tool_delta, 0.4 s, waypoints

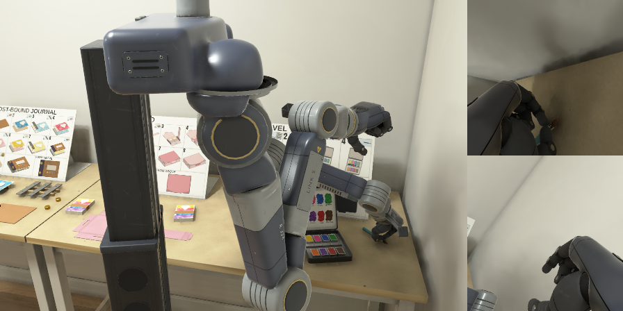R 295 299 820, 47 79 38, 61 -61 50, 25, tips 15 19 125, 15 75 125, 6 43 74, -10 40 66, -22 39 59. L 434 686 1013, -15 94 31, -90 0 -44, 0, tips 18 -37 106, 19 -53 107, 6 -44 69, -10 -41 61, -21 -40 55. Base. Camera 695, -1 37 93, 100 2 0

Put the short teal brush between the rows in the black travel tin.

R500500500t500500500i500500500m500501500r500500500l501500500 L501500501500500500500t500497500i500501500m500500503r500500503l500501502 B500500500
